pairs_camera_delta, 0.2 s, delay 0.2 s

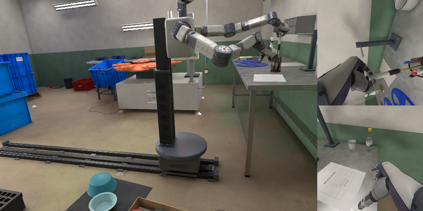R 751 -298 1404, 27 65 71, 91 7 -41, 72, tips 15 -12 123, 15 105 124, 6 44 74, -10 40 67, -21 39 60. L 1025 -589 1737, 25 37 89, -96 -1 27, 5, tips 16 -32 124, 16 -59 126, 7 -45 63, -10 -43 56, -22 -42 51. Base. Camera 1146, -7 -95 -30

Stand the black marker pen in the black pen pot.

R: position x=+20 y=+28 z=+27 grip=+1 thumb thumb_x=+0 thumb_y=+0 thumb_z=+0 index index_x=+0 index_y=+0 index_z=+0 middle middle_x=+0 middle_y=+1 middle_z=+1 ring ring_x=+0 ring_y=+0 ring_z=-1 little little_x=+0 little_y=+0 little_z=+0 | L: position x=+3 y=+64 z=+21 rotation rx=+0.0 ry=-0.1 rz=+0.0 grip=-5 thumb thumb_x=+1 thumb_y=-10 thumb_z=-3 index index_x=+1 index_y=+9 index_z=-3 ring ring_x=+0 ring_y=+1 ring_z=+0 little little_x=+0 little_y=+0 little_z=+0 | base forward=+0 left=+0 turn_left=+0.0
